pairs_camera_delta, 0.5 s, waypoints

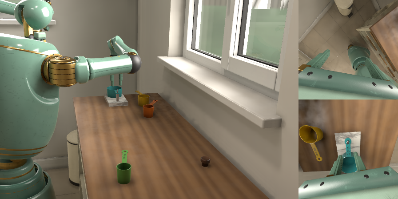R -177 -86 1677, -3 95 30, -90 11 -42, 34. L -606 -245 1690, -3 95 30, 80 20 -57, 110. Base. Camera 541, 3 -95 -30

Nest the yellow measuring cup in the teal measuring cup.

R: position x=+22 y=-17 z=-1 rotation rx=+1.0 ry=-31.3 rz=-10.3 | L: position x=+0 y=+0 z=+0 | base forward=+0 left=+0 turn_left=+0.0
